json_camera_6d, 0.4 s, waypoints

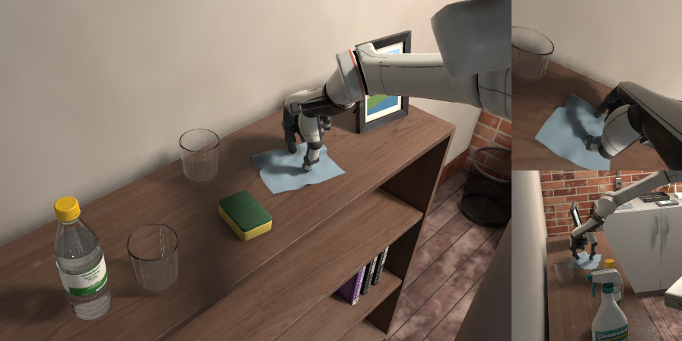R 96 -35 1115, -3 79 62, -40 -57 71, 28, tips 21 32 176, 21 101 178, 9 62 106, -14 58 93, -30 56 84. Camera 1631, 3 -79 -62
{"arm": {"position": [0.096, -0.035, 1.115], "rotation": [-0.915, 0.227, -0.334, -0.403, -0.574, 0.713], "gripper": 0.028, "thumb": [0.021, 0.032, 0.176], "index": [0.021, 0.101, 0.178], "middle": [0.009, 0.062, 0.106], "ring": [-0.014, 0.058, 0.093], "little": [-0.030, 0.056, 0.084]}}

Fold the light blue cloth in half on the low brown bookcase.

{"arm": {"position": [0.096, -0.032, 1.117], "rotation": [-0.915, 0.228, -0.334, -0.403, -0.571, 0.715], "gripper": 0.029, "thumb": [0.021, 0.032, 0.176], "index": [0.021, 0.102, 0.177], "middle": [0.009, 0.062, 0.105], "ring": [-0.014, 0.058, 0.093], "little": [-0.030, 0.056, 0.084]}}
